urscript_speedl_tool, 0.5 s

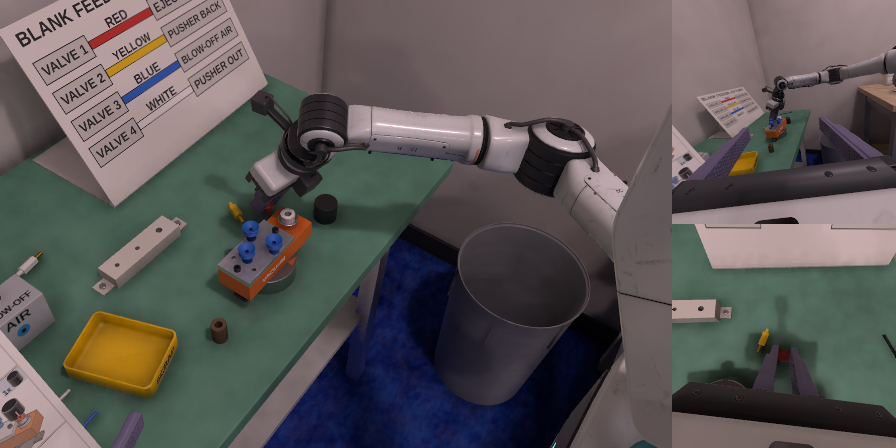R -64 728 698, -32 89 31, 70 0 71, 21. L -79 558 219, 24 7 97, 97 3 -24, 128. Camera 1602, 5 74 67, 100 -7 0

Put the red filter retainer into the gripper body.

speedl(in_tool([0.019, 0.000, -0.039, 0.00, 0.00, 0.00]), a=5) # right
rq_move(221) # right
speedl(in_tool([0.000, 0.000, 0.000, 0.00, 0.00, 0.00]), a=5) # left
rq_move(0) # left
